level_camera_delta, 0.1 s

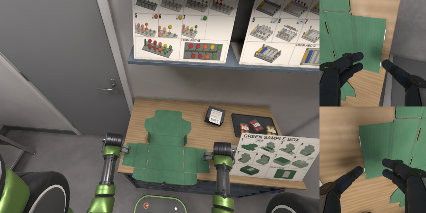R 305 893 270, -26 95 16, -96 -27 4, 36, tips 0 -27 145, 12 26 147, -12 26 147. L -227 894 317, 29 95 11, -95 28 12, 35, tips 0 27 145, 12 -26 146, -12 -26 147. Base. Head 5 53. Camera 1832, 0 80 60, 100 0 0

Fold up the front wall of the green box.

R499512500500500500499t500500500i500499500m500500500 L501512500500500500501t500499500i500500500m500501500 B500500500
